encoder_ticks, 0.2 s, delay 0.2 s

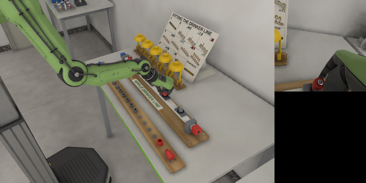R joints 9 19 69 -44 53, 538 -350 101, 17 17 -97, 70 -71 0, 12, tips 15 28 124, 15 65 125, 7 45 63, -10 43 56. Torso joints 937. Base. Camera -48 -939 786, 45 63 -63, 78 -62 -7
2151,2260,2835,1552,2649,12,15,28,124,15,65,125,7,45,63,-10,43,56,937,0,0,2048

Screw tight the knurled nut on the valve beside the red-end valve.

2115,2269,2836,1642,2805,0,17,34,123,16,59,124,7,45,65,-10,42,58,937,0,0,2048
